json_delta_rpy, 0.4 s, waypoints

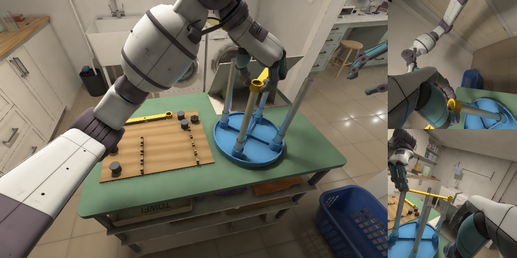R 698 -434 352, 11 38 -92, 75 57 33, 41, tips 21 27 153, 30 88 155, 6 89 154. L 648 -121 358, 31 -19 -93, 42 91 -4, 25, tips 22 -36 153, 30 -82 154, 6 -80 154. Base. Head 6 46. Camera 199 8 618, 69 7 -72, 10 -99 0

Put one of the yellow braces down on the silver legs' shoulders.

{"right": {"position": {"x": 0.3, "y": -0.2, "z": 0.0}, "thumb": {"thumb_x": 0.2, "thumb_y": 0.0, "thumb_z": 0.0}, "index": {"index_x": 0.0, "index_y": -0.2, "index_z": -0.4}, "middle": {"middle_x": 0.0, "middle_y": -0.4, "middle_z": 0.1}}, "left": {"position": {"x": -0.1, "y": -0.3, "z": -153.2}, "rotation": {"roll": 0.0, "pitch": -0.1, "yaw": 0.0}, "grip": 0.09, "thumb": {"thumb_x": 3.9, "thumb_y": -26.9, "thumb_z": -9.0}, "index": {"index_x": -0.8, "index_y": 18.9, "index_z": -6.0}, "middle": {"middle_x": 0.6, "middle_y": 8.0, "middle_z": -3.1}}}
